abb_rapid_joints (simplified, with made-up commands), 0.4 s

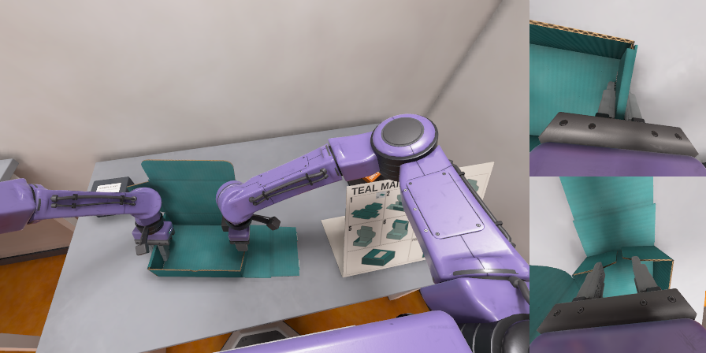R joints 94 13 61 102 -72 -73 28, 395 9 90, 1 0 -100, -99 16 -1, 50. L joints 102 34 32 95 -47 -64 47, 407 262 23, -32 6 -95, 18 98 0, 14. Torso joints 830. Base. Head -9 53. Camera 117 -12 741, 60 -9 -80, -16 -99 0
T_ROB_R: MoveAbsJ [94.1,12.8,61.3,101.7,-71.7,-73.1,28.2], v10, fine, tool0;
T_ROB_R: g_MoveTo 49.8;
T_ROB_L: MoveAbsJ [102.3,34.1,31.8,94.7,-47.4,-64.0,46.6], v10, fine, tool0;
T_ROB_L: g_MoveTo 14.0;
Set_torso [830.4];
Set_base [0.0,0.0,0.0];
Set_head [-9.0,52.9];

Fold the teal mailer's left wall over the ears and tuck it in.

T_ROB_R: MoveAbsJ [93.4,12.7,61.2,100.6,-71.4,-72.8,27.1], v20, fine, tool0;
T_ROB_R: g_MoveTo 50.5;
T_ROB_L: MoveAbsJ [99.0,32.1,32.8,90.4,-43.6,-66.9,45.0], v50, fine, tool0;
T_ROB_L: g_MoveTo 29.0;
Set_torso [828.9];
